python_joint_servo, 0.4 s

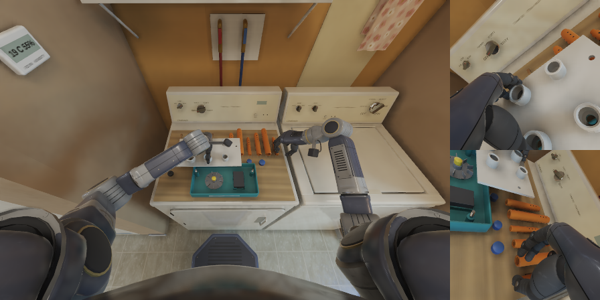R joints 60 40 -57 86 63 -85 -51, 493 -265 1055, 0 -1 -100, 57 82 -1, 28, tips 14 25 124, 23 68 125, 7 69 126, -10 40 66, -22 39 59. L joints 33 46 -83 96 14 -78 58, 516 76 1040, 1 0 -100, -100 -1 -1, 96, tips 15 18 120, 22 -115 119, 4 -114 122, -13 -105 122, -28 -103 103. Torso joints 776. Base. Head 0 55. Camera 107 -1 1626, 57 0 -82, 0 -100 0
right.servo_j([1.054, 0.699, -0.992, 1.501, 1.107, -1.476, -0.895])
right.gripper.move(0.028)
right.move_thumb(0.014, 0.025, 0.124)
right.move_index(0.023, 0.068, 0.125)
right.move_middle(0.007, 0.069, 0.126)
right.move_ring(-0.010, 0.040, 0.066)
right.move_little(-0.022, 0.039, 0.059)
left.servo_j([0.583, 0.798, -1.457, 1.683, 0.249, -1.368, 1.013])
left.gripper.move(0.096)
left.move_thumb(0.015, 0.018, 0.120)
left.move_index(0.022, -0.115, 0.119)
left.move_middle(0.004, -0.114, 0.122)
left.move_ring(-0.013, -0.105, 0.122)
left.move_little(-0.028, -0.103, 0.103)
torso.move(0.776)
base.move(0.000, 0.000, 0.000)
head.move(0.000, 0.960)

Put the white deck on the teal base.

right.servo_j([1.055, 0.698, -0.993, 1.500, 1.106, -1.475, -0.896])
right.move_little(-0.021, 0.040, 0.058)
left.servo_j([0.471, 0.673, -1.568, 1.849, 0.070, -1.576, 1.212])
left.move_thumb(0.012, -0.003, 0.124)
left.move_index(0.020, -0.092, 0.126)
left.move_middle(0.006, -0.100, 0.124)
head.move(-0.002, 0.959)
